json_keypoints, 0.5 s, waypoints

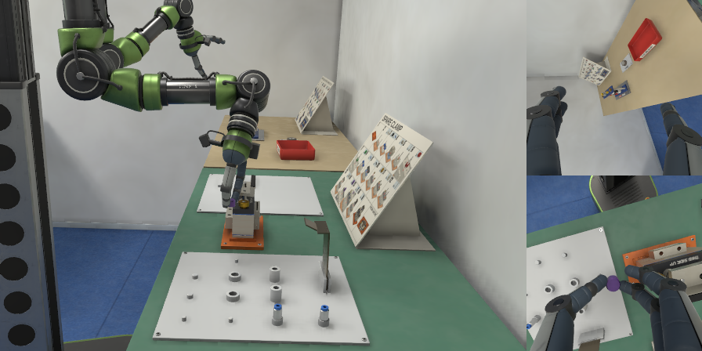R 366 -322 938, -13 10 -99, 42 91 4, 18, tips 0 -18 145, 12 23 147, -12 13 147. L 469 491 1189, 71 50 -50, -41 -28 -87, 126, tips 0 75 145, 12 -74 147, -12 -74 147. Base. Camera 160 -1295 1282, 27 92 -28, 96 -27 4
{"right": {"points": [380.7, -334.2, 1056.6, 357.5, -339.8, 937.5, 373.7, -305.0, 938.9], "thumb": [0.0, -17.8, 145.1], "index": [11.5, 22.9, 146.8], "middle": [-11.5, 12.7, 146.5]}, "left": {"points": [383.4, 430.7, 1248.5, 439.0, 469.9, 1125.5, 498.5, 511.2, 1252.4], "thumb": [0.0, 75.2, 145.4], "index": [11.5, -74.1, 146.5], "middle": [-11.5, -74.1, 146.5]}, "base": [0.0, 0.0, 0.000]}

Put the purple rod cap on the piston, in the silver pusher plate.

{"right": {"points": [445.4, -217.3, 1083.4, 422.5, -222.5, 965.1, 421.7, -198.6, 966.6], "thumb": [0.0, -14.2, 143.9], "index": [11.5, 23.1, 146.0], "middle": [-11.5, 6.5, 144.1]}, "left": {"points": [383.4, 430.8, 1248.3, 439.1, 470.0, 1125.5, 498.6, 511.2, 1252.4]}, "base": [0.2, 0.0, 0.000]}
